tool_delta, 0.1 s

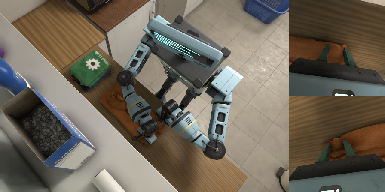R 23 1209 221, -12 98 -13, -68 1 74, 42. L 132 1209 333, -12 99 -12, 67 -1 -74, 42. Base. Camera 2134, 2 92 39, 100 -2 0

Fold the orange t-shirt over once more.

R500500502 L499500502 B500500500
